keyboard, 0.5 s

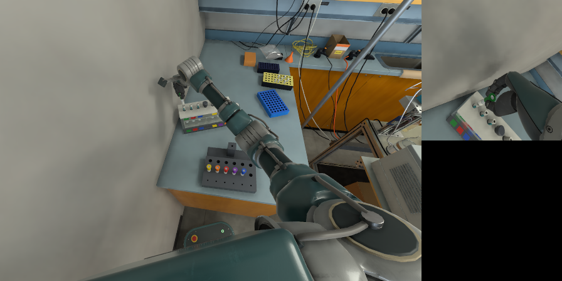R -142 506 570, -4 100 4, -50 -5 86, 7, tips 15 36 124, 24 57 125, 6 59 125, -10 43 57, -22 42 52. Base. Head -13 58. Camera 737, 0 85 53, 100 0 0

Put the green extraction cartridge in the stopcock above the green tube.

> f5 x7
